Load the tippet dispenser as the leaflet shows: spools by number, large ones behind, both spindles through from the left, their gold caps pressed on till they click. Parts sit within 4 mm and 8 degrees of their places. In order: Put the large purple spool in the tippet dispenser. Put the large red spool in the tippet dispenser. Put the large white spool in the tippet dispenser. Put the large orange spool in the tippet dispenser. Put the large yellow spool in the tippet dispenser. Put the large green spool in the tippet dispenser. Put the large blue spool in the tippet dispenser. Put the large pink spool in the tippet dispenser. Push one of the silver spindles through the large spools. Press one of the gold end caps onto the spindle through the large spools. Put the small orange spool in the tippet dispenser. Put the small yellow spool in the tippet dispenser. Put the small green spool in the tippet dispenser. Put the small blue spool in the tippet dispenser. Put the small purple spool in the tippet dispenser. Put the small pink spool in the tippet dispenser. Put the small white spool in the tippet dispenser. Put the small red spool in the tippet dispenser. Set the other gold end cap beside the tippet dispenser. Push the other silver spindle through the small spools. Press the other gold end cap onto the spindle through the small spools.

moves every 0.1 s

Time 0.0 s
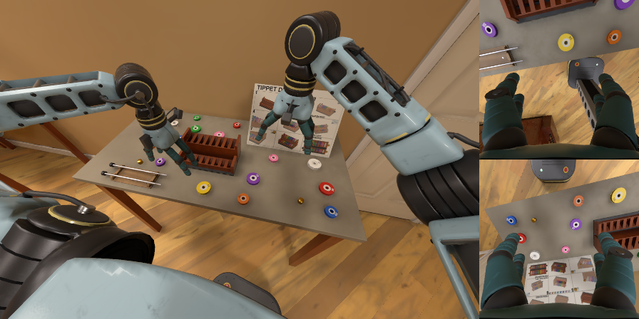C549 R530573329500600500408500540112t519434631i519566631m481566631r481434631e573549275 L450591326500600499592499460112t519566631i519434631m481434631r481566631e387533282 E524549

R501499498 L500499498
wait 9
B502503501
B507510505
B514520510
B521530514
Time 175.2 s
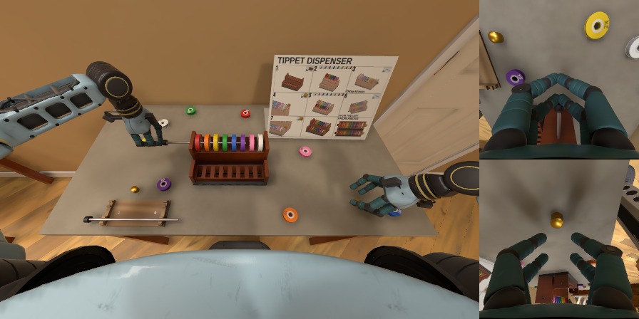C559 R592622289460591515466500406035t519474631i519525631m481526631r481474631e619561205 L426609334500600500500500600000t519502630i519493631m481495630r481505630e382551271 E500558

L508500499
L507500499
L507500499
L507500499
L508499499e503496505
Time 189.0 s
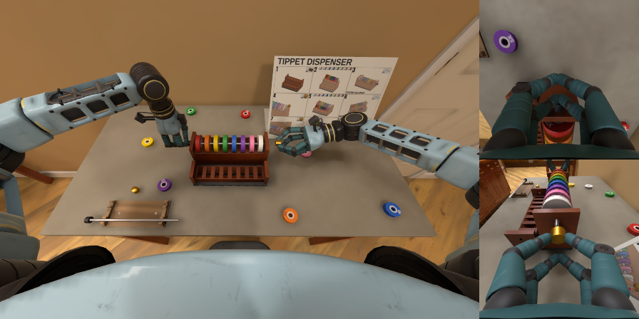C559 R537615334409542499499501600015t519483630i519514630m481504630r481495630e616563269 L448610333501600500500500600000t519502630i519493631m481495630r481505630e391552282 E500558

Rt500524488
R499500498500501500500
R497501497500502500500e501505497
R494501496
R493501496
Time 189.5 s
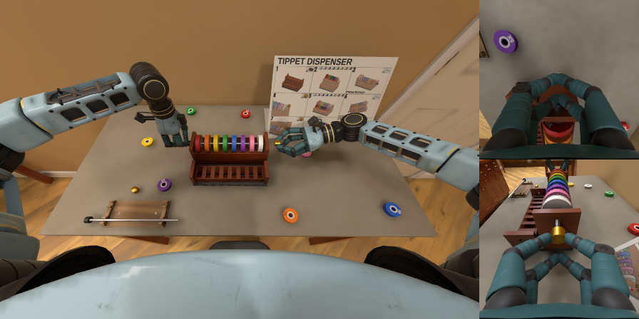C559 R536615333409542500501501600015t519483630i519514630m481504630r481495630e617564268 L448610333501600500500500600000t519502630i519493631m481495630r481505630e391552282 E500558

R493499498501501500500e499506499
R494500498
R496500498
R498500499
hold
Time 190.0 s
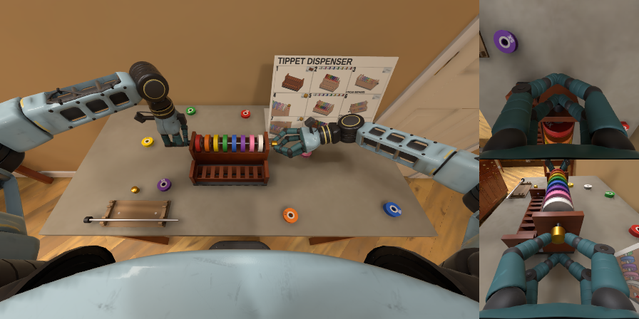C559 R533615333409542501501500600015t519483630i519514630m481504630r481495630e617565268 L448609333501600500500500600000t519502630i519493631m481495630r481505630e391552282 E500558

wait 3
R500499499
R499499499
hold
R498499499
R498499499
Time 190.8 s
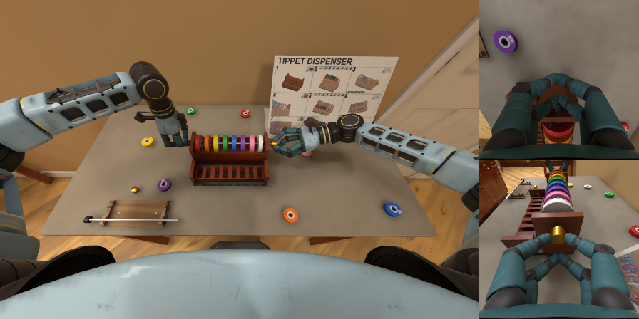C559 R533615333409542501502500600015t519483630i519514630m481504630r481495630e616565268 L448609333501600500500500600000t519502630i519493631m481495630r481505630e391552282 E500558

R497499499
R497499499
R497499499
R497499499
hold
